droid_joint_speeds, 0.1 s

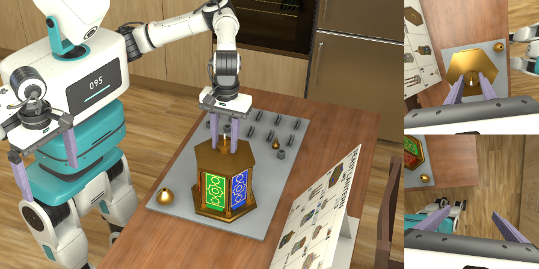R joints 121 71 -77 127 126 -115 66, 274 -290 1167, 0 0 -100, 0 -100 0, 128. L joints 115 27 -103 86 -68 91 -20, 488 124 1092, 0 0 -100, -98 -22 0, 43. Torso joints 396. Base. Camera 1096 -835 1997, -46 65 -61, 82 57 -1

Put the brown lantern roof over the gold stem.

[0.00, 0.01, 0.00, 0.00, 0.00, 0.00, 0.00, 0.00, -0.02, 0.00, -0.01, 0.01, -0.01, -0.02, 0.01, 0.74, 0.000, 0.000, 0.000, 0.00]
